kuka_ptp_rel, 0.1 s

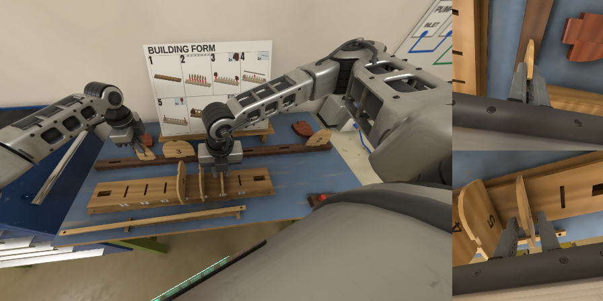R joints 86 40 -105 123 -102 77 -76, 333 -121 88, -1 0 -100, -33 -94 0, 28. L joints 73 16 -79 61 73 -87 115, 549 98 82, 0 0 -100, 95 -33 0, 6. Torso joints 483. Base. Head -25 52. Camera 108 -32 503, 56 -26 -78, -43 -91 0

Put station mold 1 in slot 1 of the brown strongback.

R: PTP_REL {A1 1.32, A2 0.47, A3 1.10, A4 0.76, A5 1.82, A6 1.13, A7 -0.15}
L: PTP_REL {A1 0.80, A2 0.21, A3 0.49, A4 0.55, A5 0.35, A6 -1.09, A7 0.19}
L: GRIP(0.0)
